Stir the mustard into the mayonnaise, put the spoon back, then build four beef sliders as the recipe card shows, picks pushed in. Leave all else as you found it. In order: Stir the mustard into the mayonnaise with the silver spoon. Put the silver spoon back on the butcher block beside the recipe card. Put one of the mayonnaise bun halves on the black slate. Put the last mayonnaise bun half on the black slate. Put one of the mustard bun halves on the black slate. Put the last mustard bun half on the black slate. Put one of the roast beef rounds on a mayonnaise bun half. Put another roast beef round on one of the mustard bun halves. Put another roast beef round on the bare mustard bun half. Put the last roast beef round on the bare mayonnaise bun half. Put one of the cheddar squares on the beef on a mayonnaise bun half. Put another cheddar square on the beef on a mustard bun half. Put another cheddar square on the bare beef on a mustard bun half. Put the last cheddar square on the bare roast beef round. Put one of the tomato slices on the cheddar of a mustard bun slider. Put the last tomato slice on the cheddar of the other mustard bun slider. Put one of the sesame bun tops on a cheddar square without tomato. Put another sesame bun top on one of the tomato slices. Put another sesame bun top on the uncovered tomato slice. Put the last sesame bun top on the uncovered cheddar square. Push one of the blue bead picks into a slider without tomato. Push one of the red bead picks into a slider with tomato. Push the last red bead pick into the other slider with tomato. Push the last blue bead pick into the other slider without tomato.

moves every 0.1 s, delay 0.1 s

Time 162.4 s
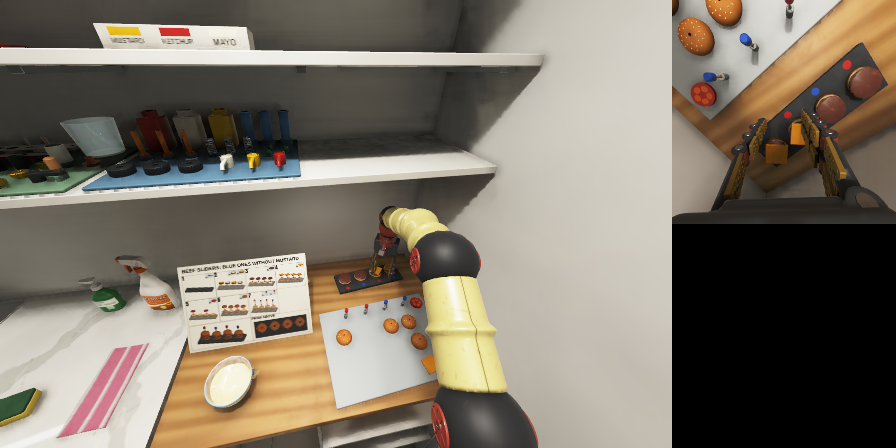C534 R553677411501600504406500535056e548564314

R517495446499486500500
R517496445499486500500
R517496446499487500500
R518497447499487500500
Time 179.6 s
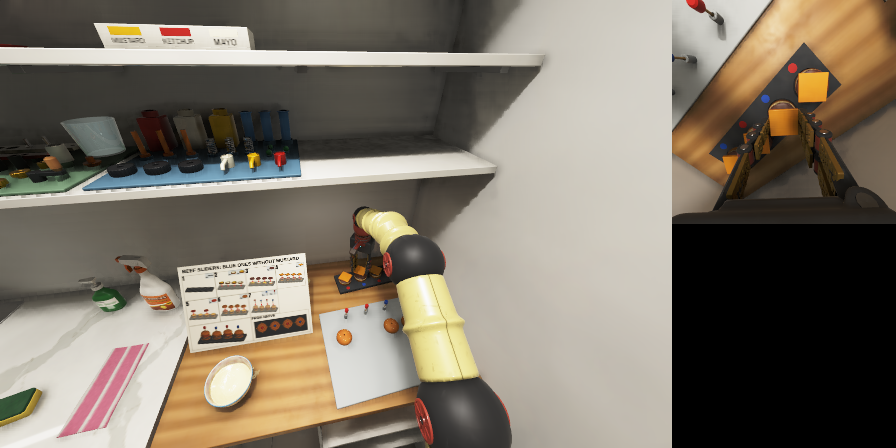C534 R529682424503600507412500547046e536574324

hold
hold
hold
hold
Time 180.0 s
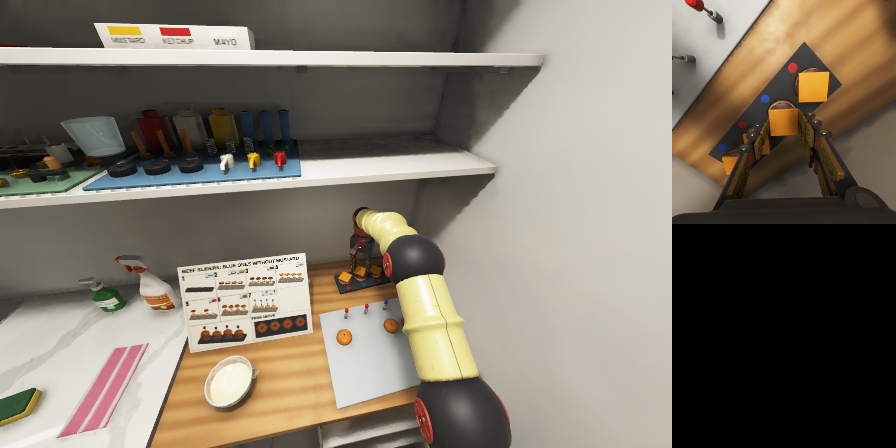C534 R529682424503600507412500547046e537574324

hold
R502498498
hold
hold
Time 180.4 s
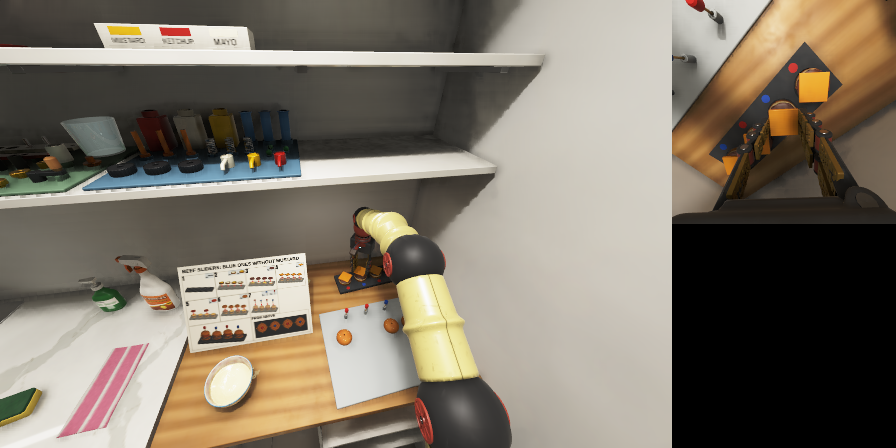C534 R529682424503600507412500547046e537573324

hold
R502503498
R503508497
R502508497
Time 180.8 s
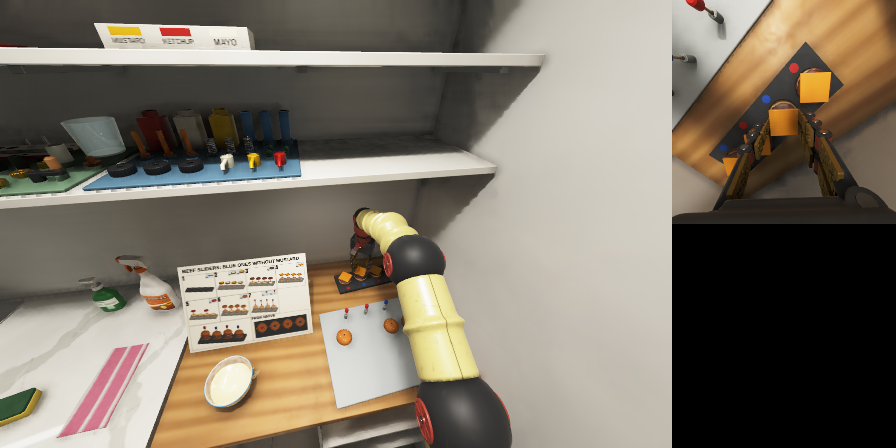C534 R529684424503600507412500547046e537574324

R501504499501500500515
R501501499500500500510
R501500499500500500500
hold
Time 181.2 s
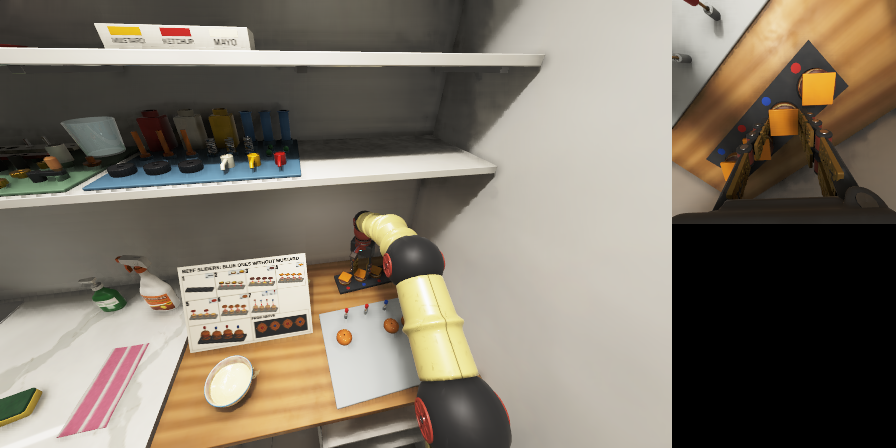C534 R529686424503600507412500547051e537575324

hold
hold
hold
hold
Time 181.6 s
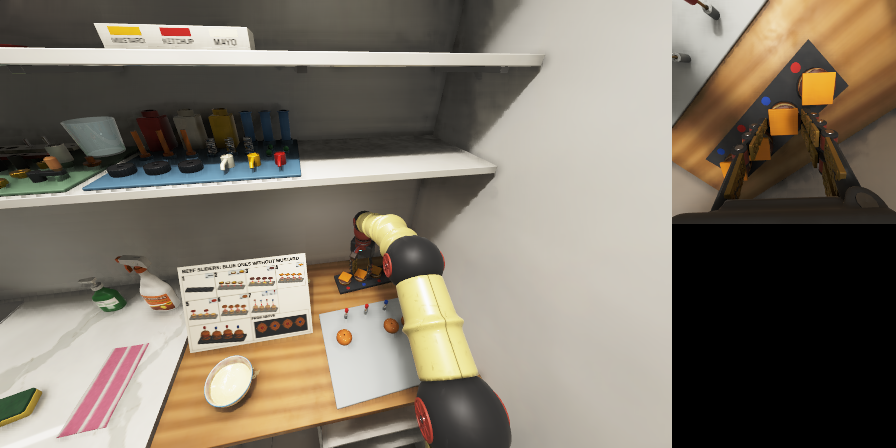C534 R529686424504600507412500547056e537575324

R503491498
R507485495
R518482488500501500500
R530486480499501500503
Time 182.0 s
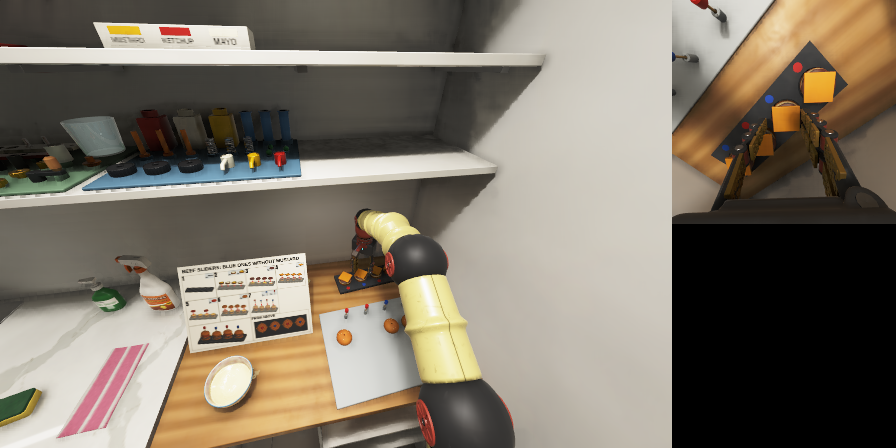C534 R533682421504600507412500547056e539571321

R539489475499502501500
R544493472499502501500
R545495472499502500500
R545497473498502500500
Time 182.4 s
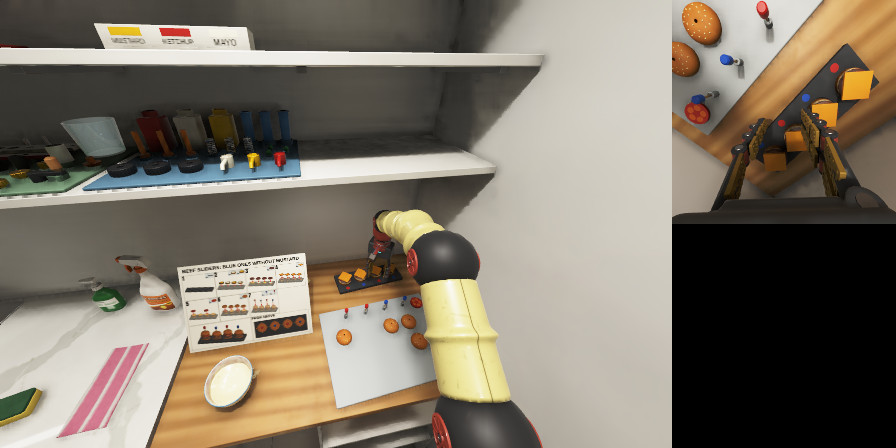C534 R550679410503600506413499550059e546563313

R545499473498502500500
R545500472498502500500
R544501471498502500500
R543503472499503501500
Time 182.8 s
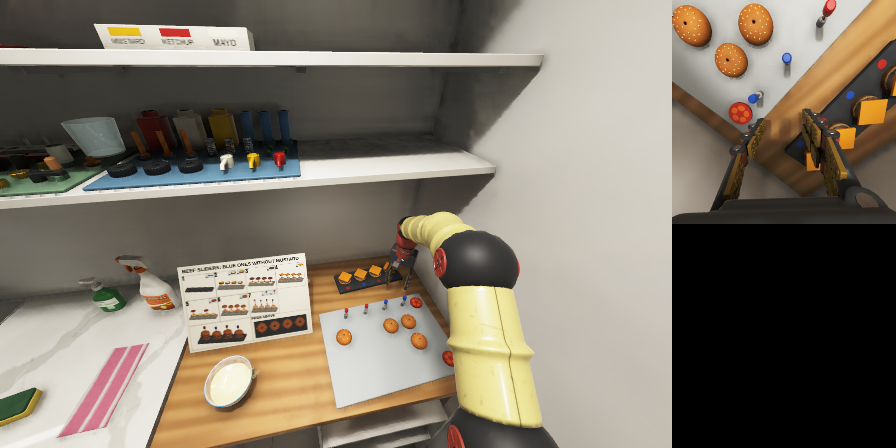C534 R568679398502600504415500552059e554559307

R539504476499502500500
R533505479499501500500
R522508485499501500500
R512510491
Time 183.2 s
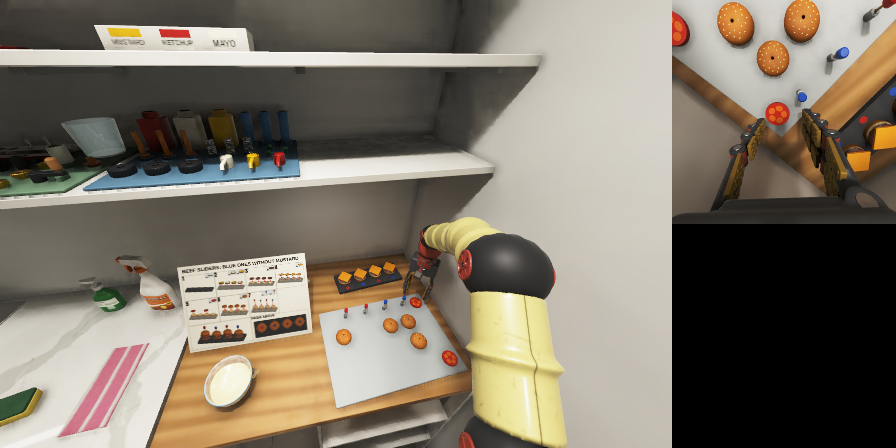C534 R582683390500600503416499555059e560558303

R504509496
R500507498
R499503498
hold
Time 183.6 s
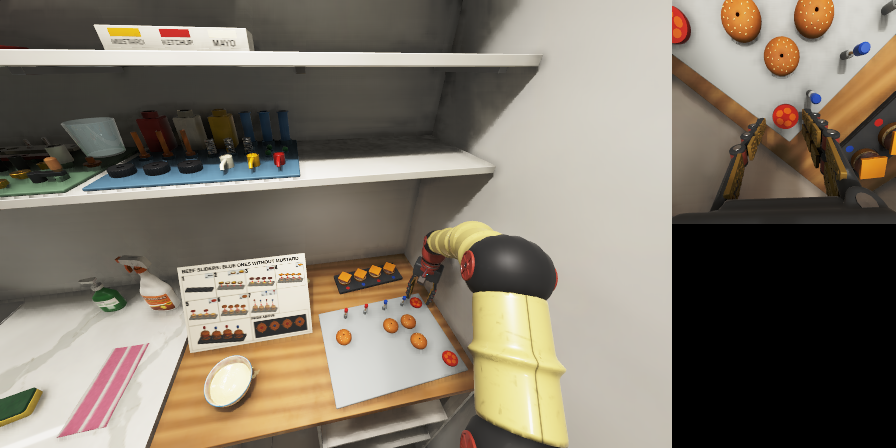C534 R583686389501600503416499555059e561559304

R500498499
hold
hold
hold
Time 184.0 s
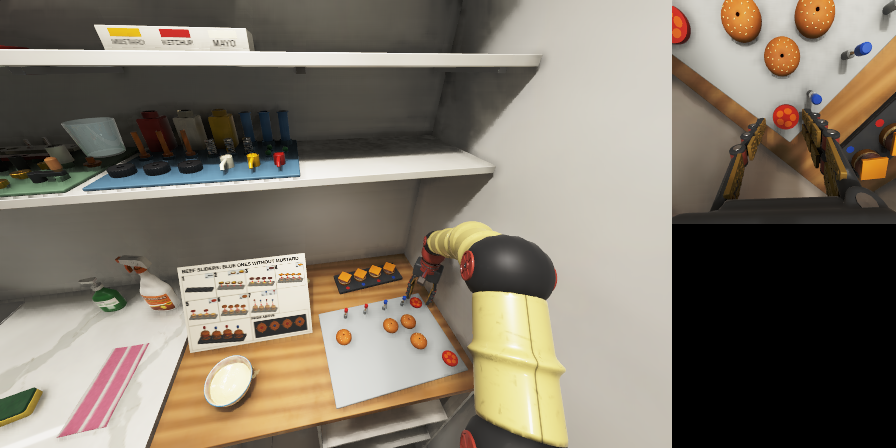C534 R583686389501600503416499555059e561559304

R499498499
R498499499
hold
hold
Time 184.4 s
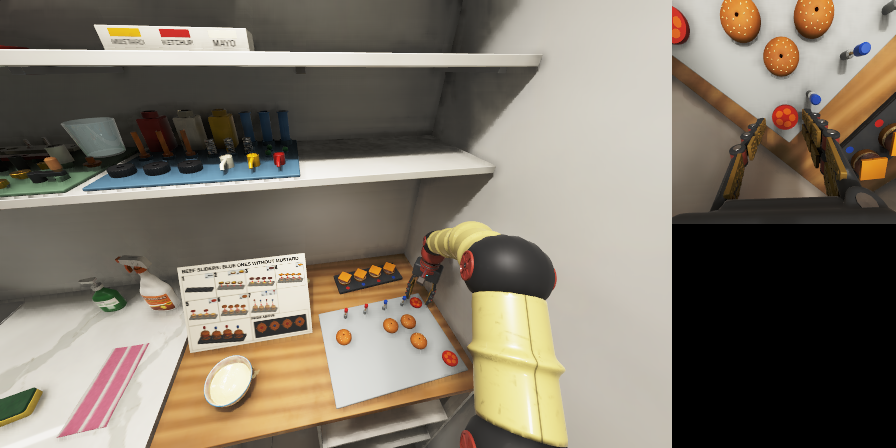C534 R583686389501600503416499555059e561559304

hold
R499507501
R498515502
R498516501
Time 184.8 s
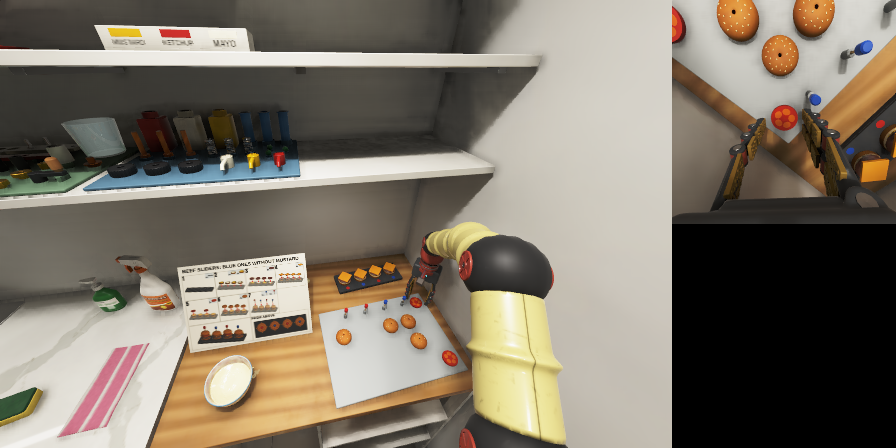C534 R583690390501600503416499555059e561561306

R499509500
R499503499
hold
R500498498
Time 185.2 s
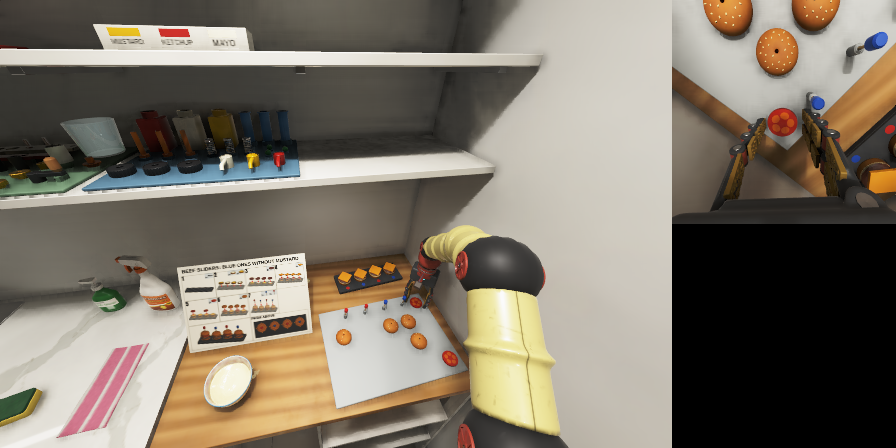C534 R582693390501600503416499555060e561562307

R500498499500500500486
hold
hold
hold
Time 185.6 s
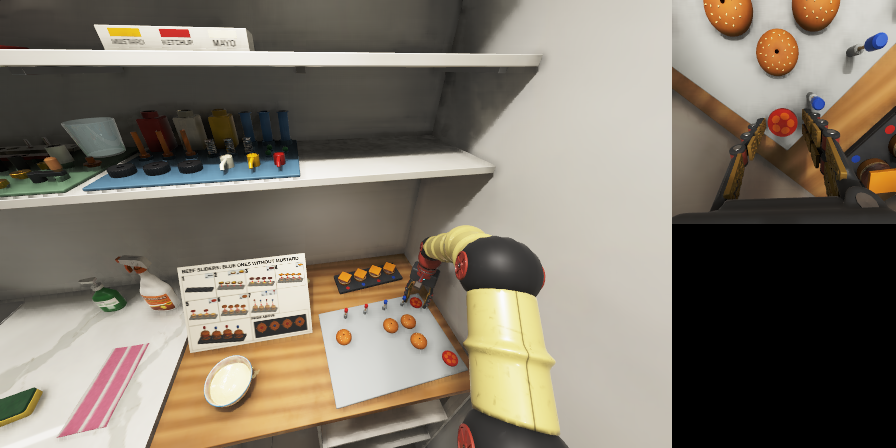C534 R582693390501600503416499555058e561562307

hold
hold
hold
hold
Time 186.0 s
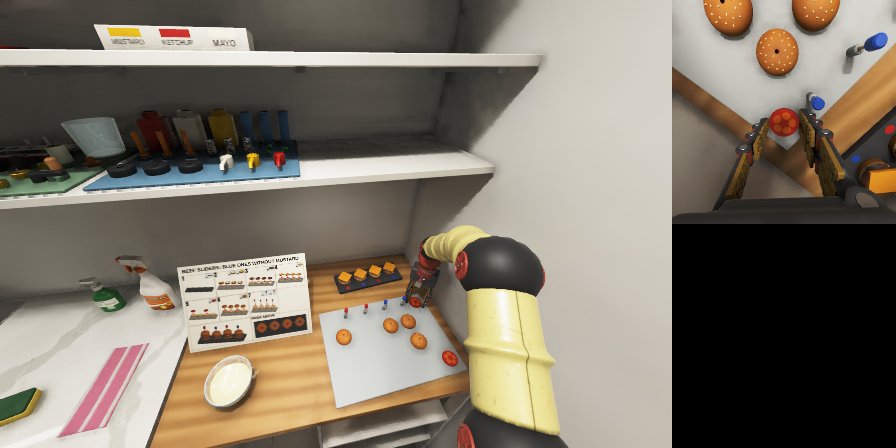C534 R582693390501600503416499555048e561562307

R500488499
R498478502
R492469509
R483469516
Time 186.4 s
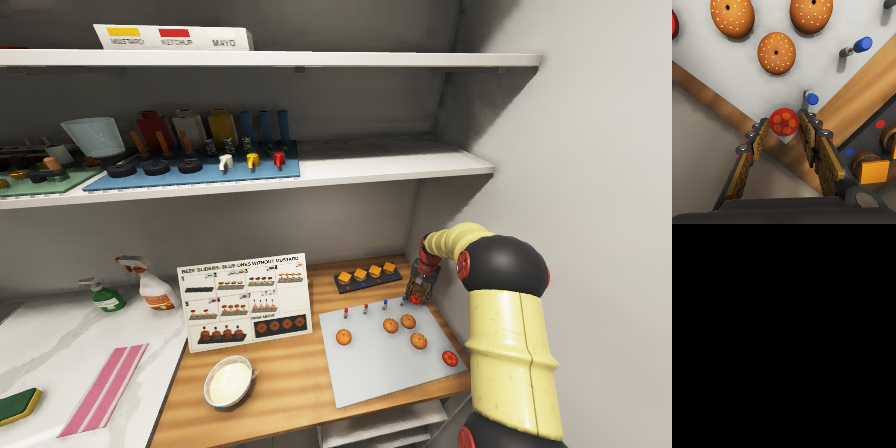C534 R581685392501600503416499555048e560559305

R473475527
R466483535
R463490539
R462493540500500500500
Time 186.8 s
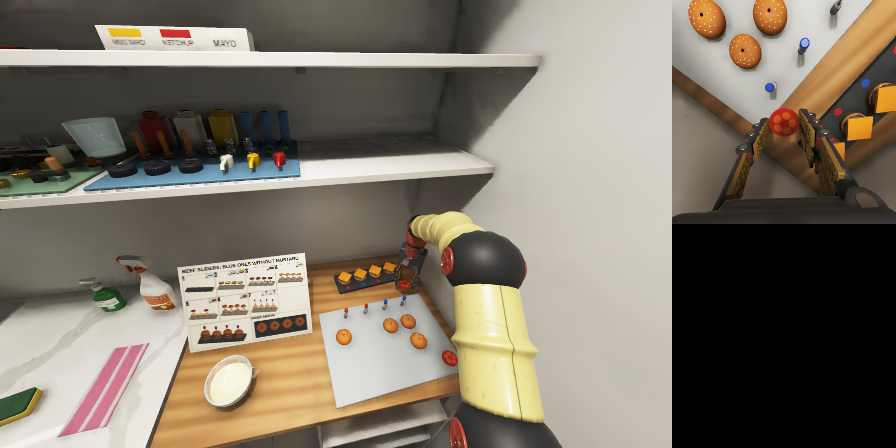C534 R568678406501600502416500555048e555563313

R462495539
R462497537
R466501534
R471504529
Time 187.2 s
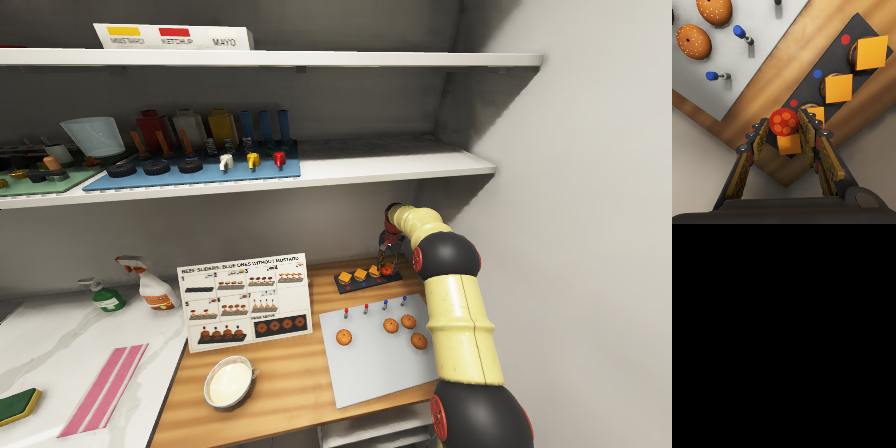C534 R553677423502600502416501555048e548573324

R480506521
R488507512
R495506504
R499506499
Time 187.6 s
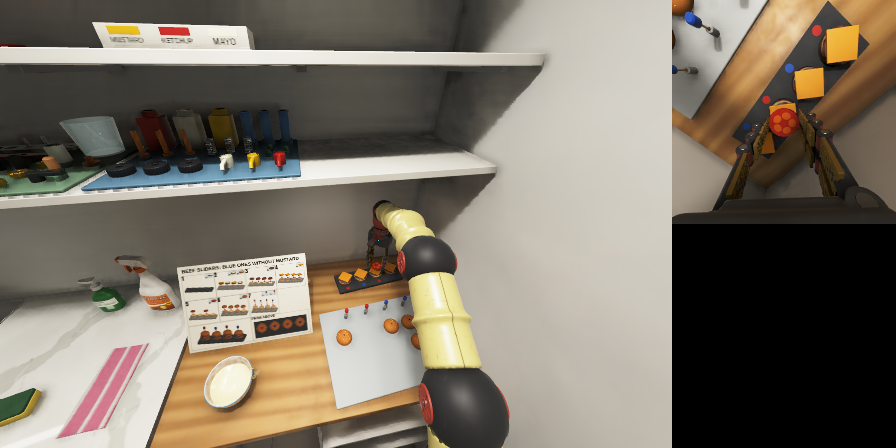C534 R546681429502600502416500555048e545579329

hold
R501500499
hold
hold
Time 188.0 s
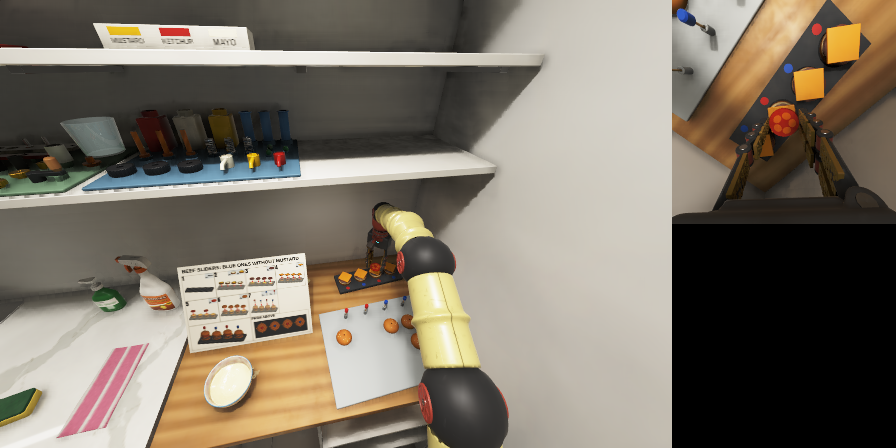C534 R546682429501600502416500555048e545579329

hold
hold
R502498498
hold
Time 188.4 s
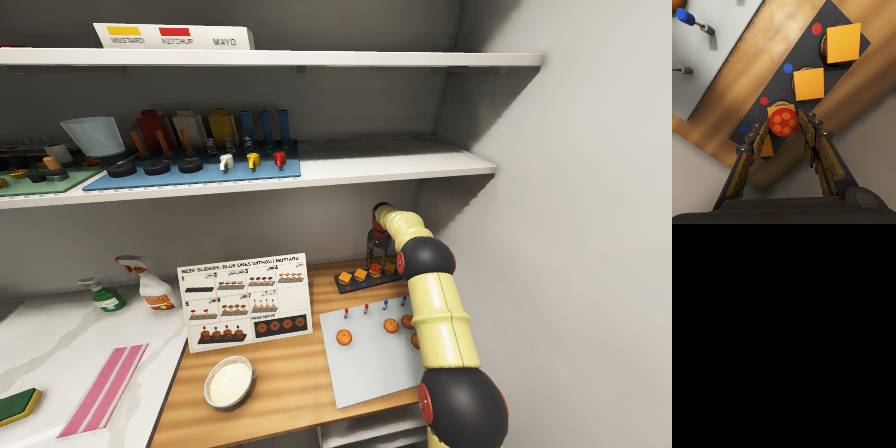C534 R546682429501600502416500555048e545579329

R502498498
hold
R501498499
hold
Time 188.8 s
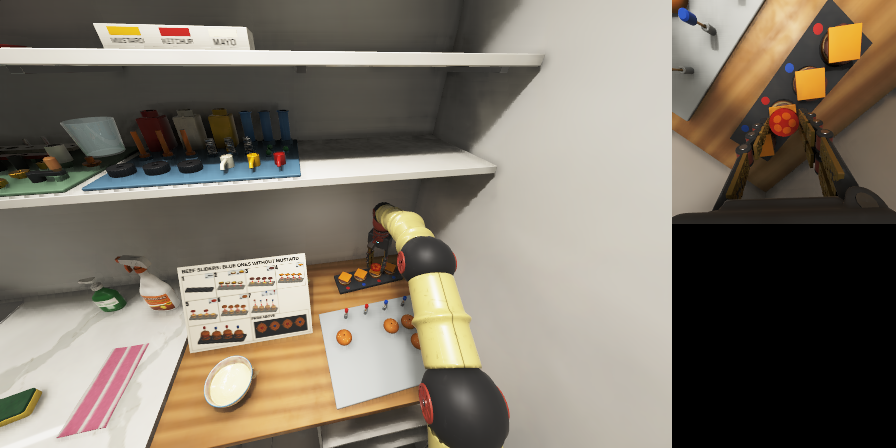C534 R547682429501600502416500555048e546579329

R501500499
R502504498
R502507498
R502506498
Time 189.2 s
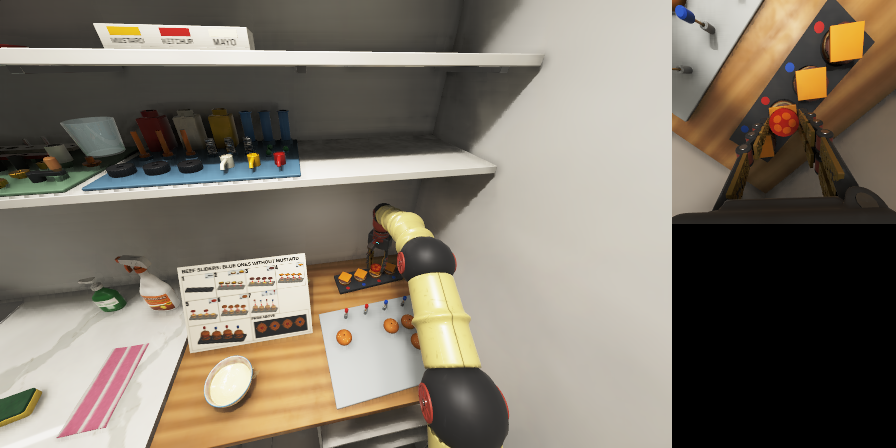C534 R547684429501600502416500555048e546580330

R501502499500500500511
R501500499
hold
hold
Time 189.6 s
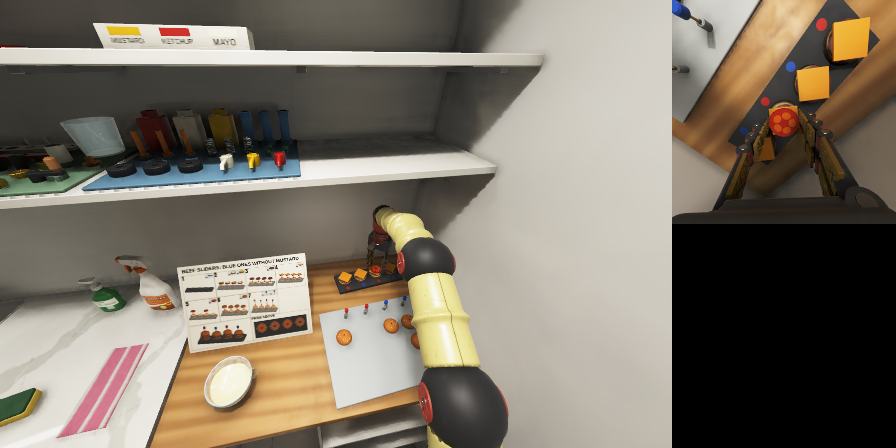C534 R547685429501600502416500555051e546580330

hold
hold
hold
hold
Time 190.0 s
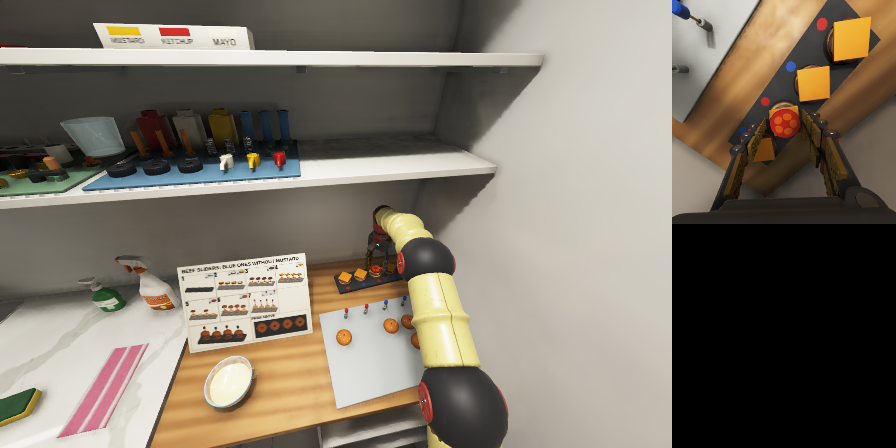C534 R547685429501600502416500555059e546580330

R502489497
R504481493
R509478480501503500500
R515481466500507500500
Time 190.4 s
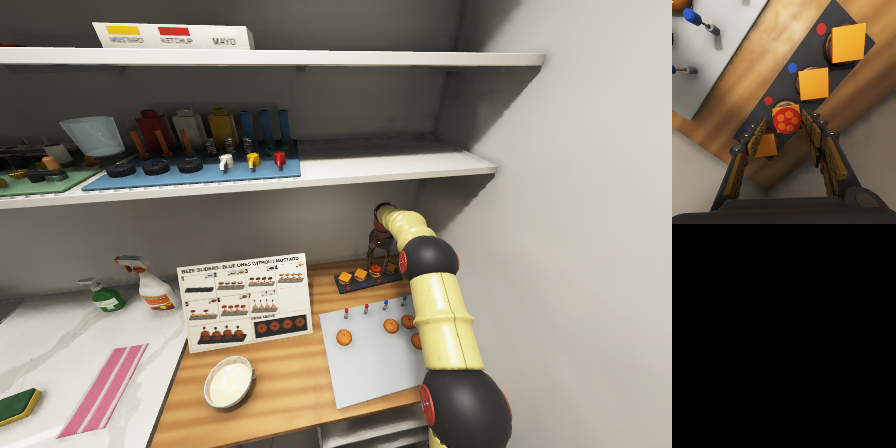C534 R549680425502600503417500556059e547575325

R521484456500510500500
R526489452500511500500
R528493450500512499500
R529494451500513499500
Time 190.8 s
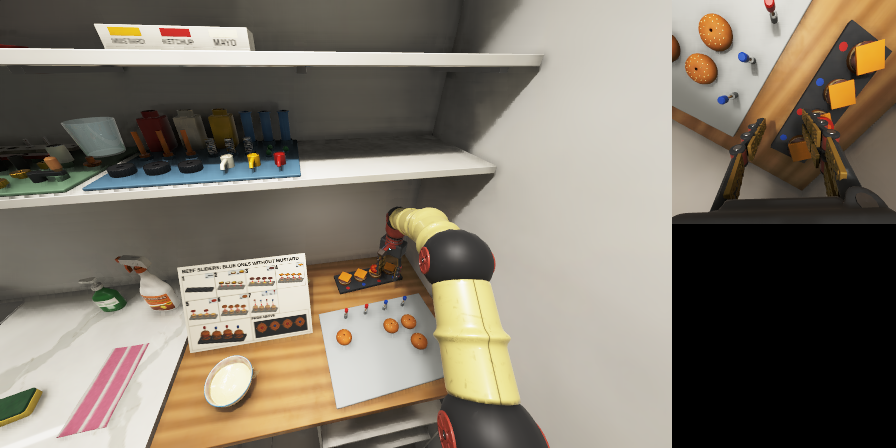C534 R558675406502600504427499568059e550561310

R528495450500513499500
R528496449499512499500
R528497449499512499500
R529499449499512499500
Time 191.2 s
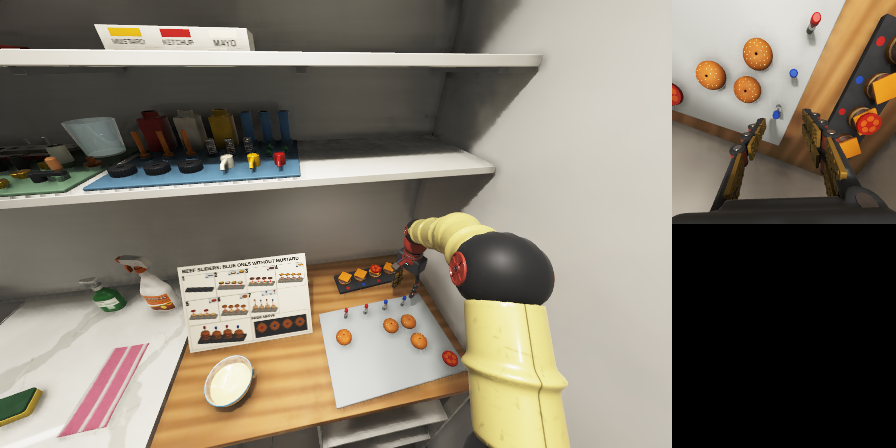C534 R569674385504600504441499581059e553551294

R528499450500513499500
R526499450500513499500
R526500449499512499500
R526503447499512499500
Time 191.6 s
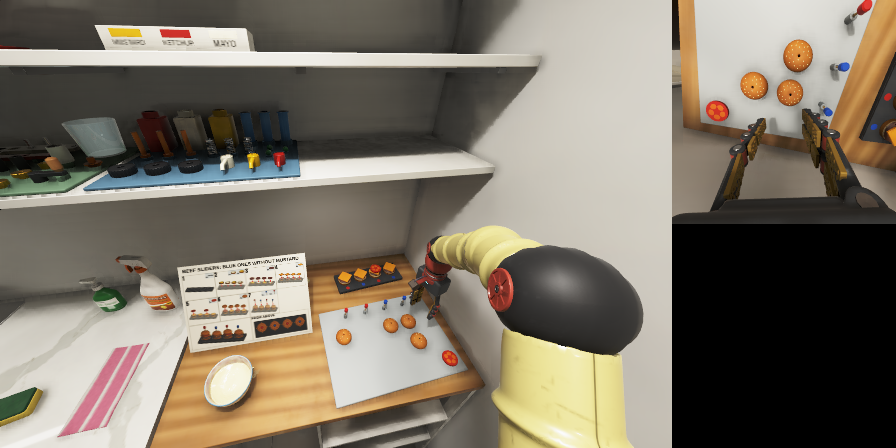C534 R580675364506600504457499590059e555545279

R526505448499513499500
R525507451499512499500
R522510456499511499500
R518513462499509499500
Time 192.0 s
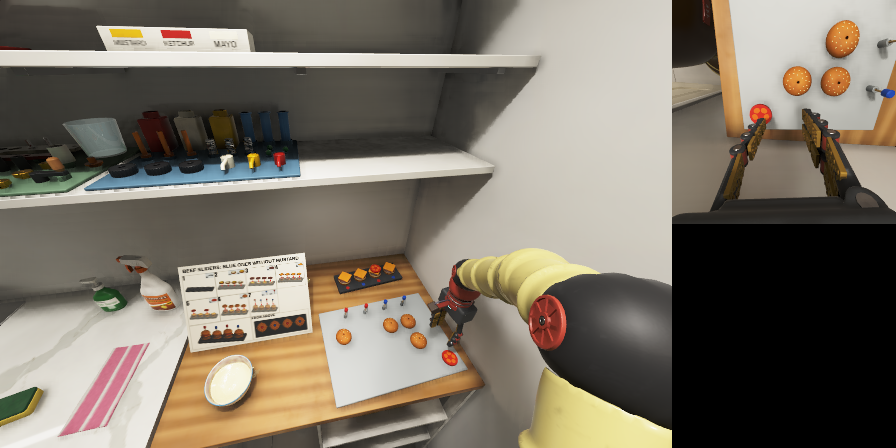C534 R590678343507600503474499597059e556542268

R512516475499506499500
R508515487
R503513494
R501509498
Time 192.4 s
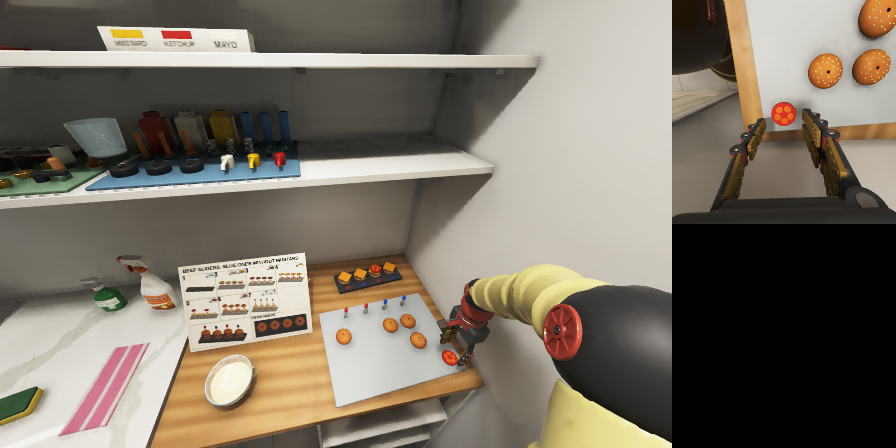C534 R594685336507600502479500598059e557543268

hold
hold
R499498499
hold
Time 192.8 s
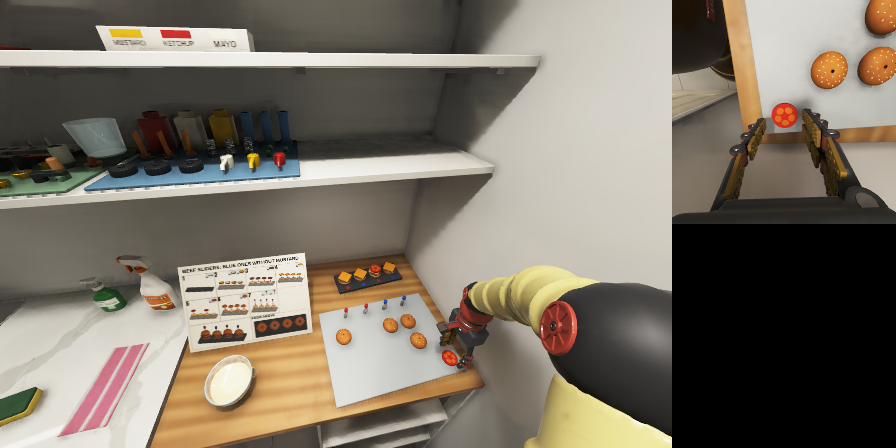C534 R594686336507600502479500598059e558543268

hold
hold
hold
R499499500
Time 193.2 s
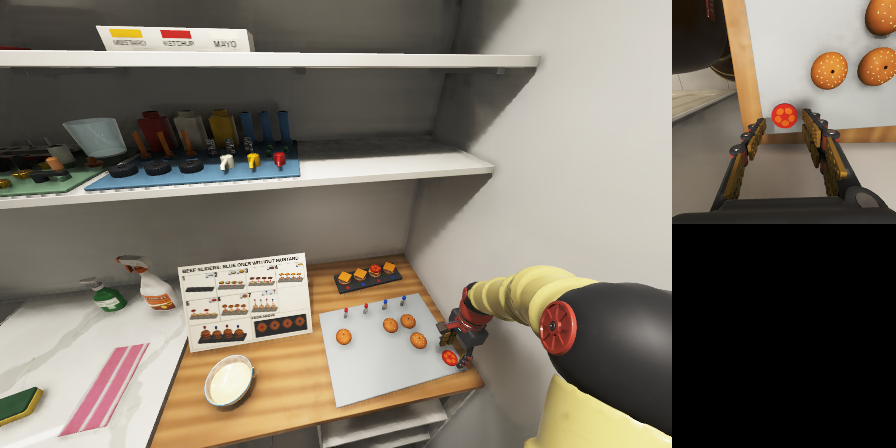C534 R594686336508600502479500598059e558544268

hold
hold
hold
R500507500
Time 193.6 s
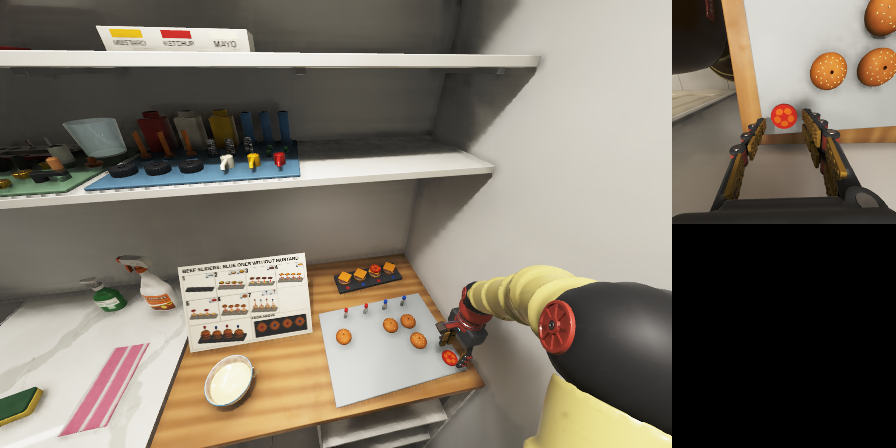C534 R593687336508600502479500598059e558544269

R500514500
R499515500
R499510500
hold
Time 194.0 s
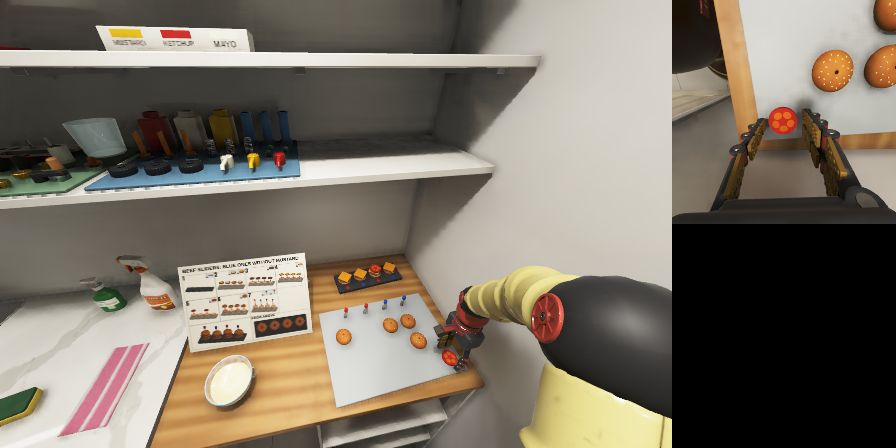C534 R593693336507600501479500598059e559546272

hold
R500498498500501500487
R500499499
hold
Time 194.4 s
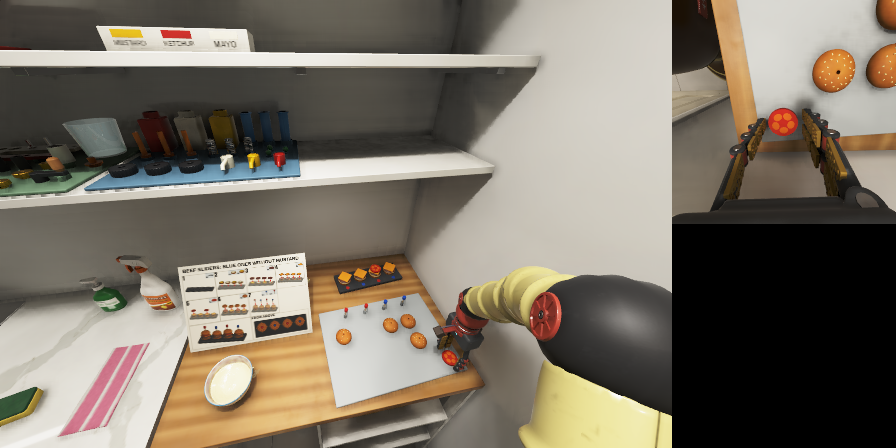C534 R593693336507600501480500598059e560546273

hold
hold
hold
hold
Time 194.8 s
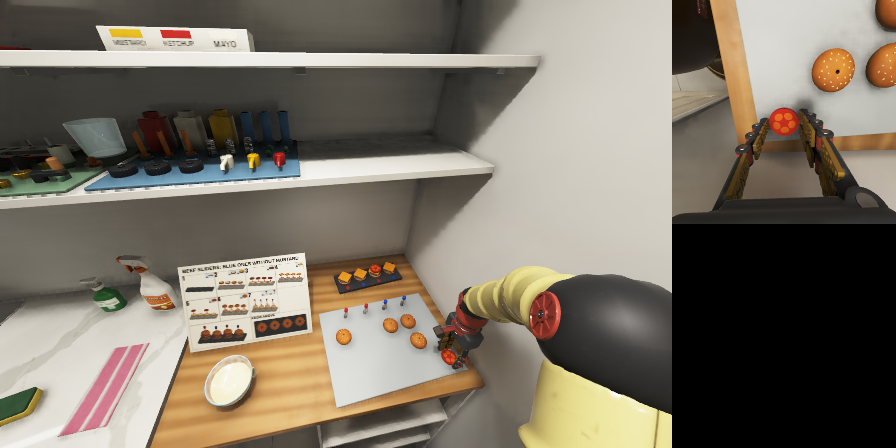C534 R593693337507600501480500598049e560546273

R500499499501500500497
hold
hold
hold
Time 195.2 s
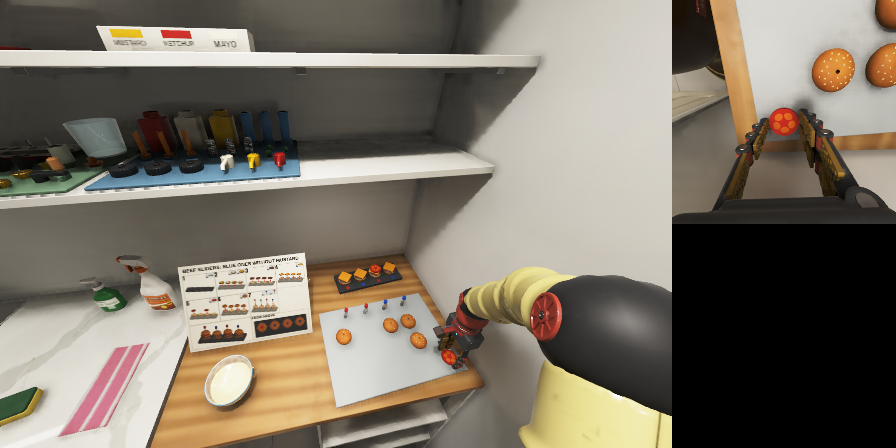C534 R593693337507600502480500598049e560546273

hold
hold
R499490500
R498480501
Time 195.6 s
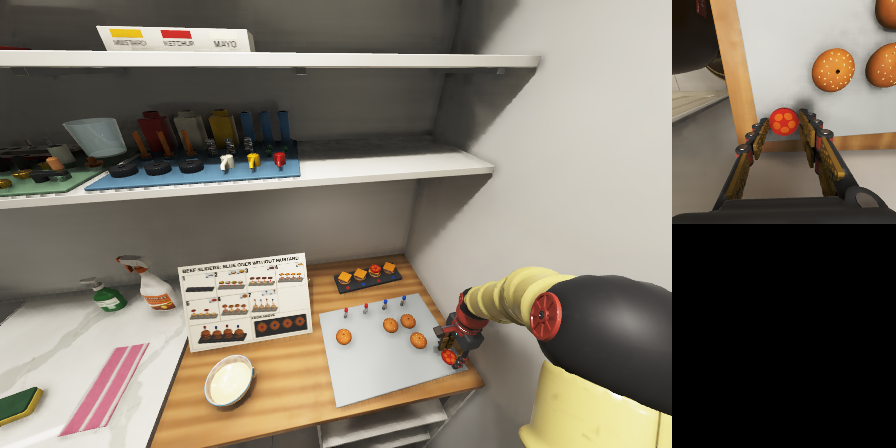C534 R593692336507600502480500598049e559545272

R491471507
R483469514
R474472524
R467478530
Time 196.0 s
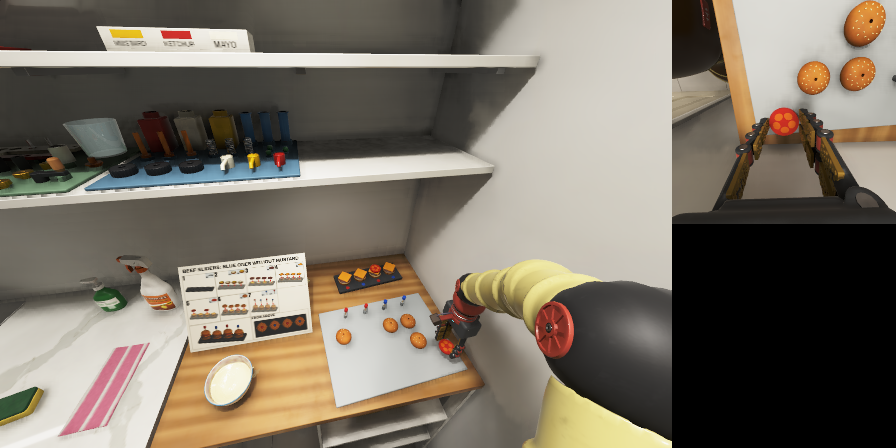C534 R587680343508600502480499598049e555542269

R464483534
R463487535
R462490535
R461493535
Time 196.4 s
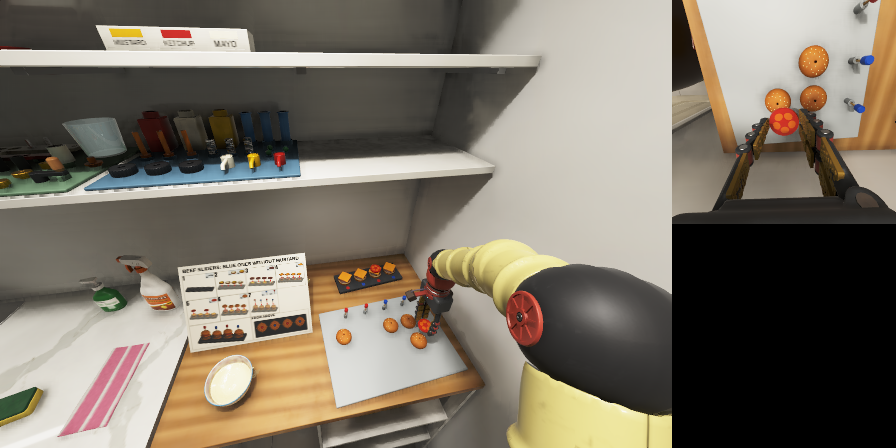C534 R571674358508600502480500598049e551543275

R461496536
R461498536
R462498536
R463498536
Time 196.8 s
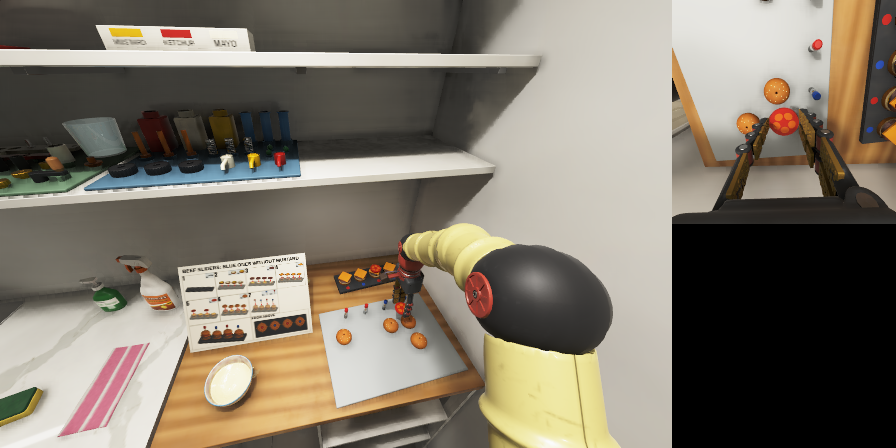C534 R555673374508600501480500598049e547547286

R464499536
R463500537
R463501537
R463501536
